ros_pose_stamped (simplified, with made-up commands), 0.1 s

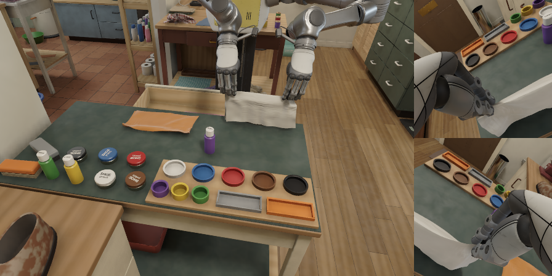R 708 28 937, 1 8 -100, 100 -3 0, 0, tips 16 37 135, 25 52 135, 7 52 136, -11 51 131. L 710 213 937, 0 -9 -100, -100 2 0, 0, tips 17 -43 136, 26 -54 136, 7 -51 134, -12 -51 132. Base. Camera 1506 62 1376, -77 -11 -63, -15 99 0
right_pose: {position: {x: 0.7081, y: 0.0283, z: 0.9371}, orientation: {x: -0.716, y: -0.697, z: -0.031, w: 0.027}}
right_gripper: {position: 0.0000}
right_thumb: {thumb_x: 0.0162, thumb_y: 0.0372, thumb_z: 0.1352}
right_index: {index_x: 0.0246, index_y: 0.0524, index_z: 0.1352}
right_middle: {middle_x: 0.0073, middle_y: 0.0524, middle_z: 0.1358}
right_ring: {ring_x: -0.0110, ring_y: 0.0511, ring_z: 0.1309}
left_pose: {position: {x: 0.7101, y: 0.2128, z: 0.9370}, orientation: {x: 0.698, y: -0.715, z: 0.032, w: 0.031}}
left_gripper: {position: 0.0000}
left_thumb: {thumb_x: 0.0171, thumb_y: -0.0427, thumb_z: 0.1361}
left_index: {index_x: 0.0264, index_y: -0.0541, index_z: 0.1356}
left_middle: {middle_x: 0.0066, middle_y: -0.0509, middle_z: 0.1337}
left_ring: {ring_x: -0.0116, ring_y: -0.0514, ring_z: 0.1317}
base: {forward: 0.0000, left: 0.0000, turn_left: 0.000}

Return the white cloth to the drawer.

right_pose: {position: {x: 0.6951, y: 0.0150, z: 0.9512}, orientation: {x: -0.715, y: -0.698, z: -0.029, w: 0.028}}
right_thumb: {thumb_x: 0.0182, thumb_y: 0.0520, thumb_z: 0.1311}
right_index: {index_x: 0.0232, index_y: 0.0456, index_z: 0.1322}
right_middle: {middle_x: 0.0065, middle_y: 0.0476, middle_z: 0.1334}
right_ring: {ring_x: -0.0111, ring_y: 0.0510, ring_z: 0.1308}
left_pose: {position: {x: 0.6991, y: 0.1988, z: 0.9509}, orientation: {x: 0.698, y: -0.715, z: 0.031, w: 0.031}}
left_thumb: {thumb_x: 0.0190, thumb_y: -0.0613, thumb_z: 0.1302}
left_index: {index_x: 0.0232, index_y: -0.0448, index_z: 0.1319}
left_middle: {middle_x: 0.0065, middle_y: -0.0505, middle_z: 0.1338}
left_ring: {ring_x: -0.0116, ring_y: -0.0521, ring_z: 0.1315}
base: {forward: 0.0000, left: 0.0001, turn_left: 0.000}
